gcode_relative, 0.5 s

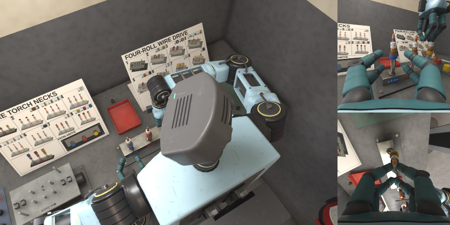R 362 -31 177, 0 1 -100, -98 19 0, 0, tips 18 -6 131, 19 10 130, -19 7 130, -19 -5 130. L 290 152 119, 90 -38 22, -39 -92 0, 42, tips 19 29 131, 19 -30 132, -19 -29 131, -19 29 131. Base. Camera -88 165 1079, 45 -23 -86, -49 -87 -2

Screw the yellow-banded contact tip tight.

T1 G91 G1 X-0.2 Y-0.4 Z0.1 A0.0 B0.0 C0.0 S26.3
T1 M100 (thumb) 0.8 -16.9 0.5
T1 M100 (index) 0.0 18.6 2.4
T1 M100 (middle) 0.0 15.1 2.3
T1 M100 (ring) 0.0 -17.2 2.4
T2 G91 G1 X-0.1 Y-0.4 Z0.1 A0.0 B0.0 C0.0 S41.9
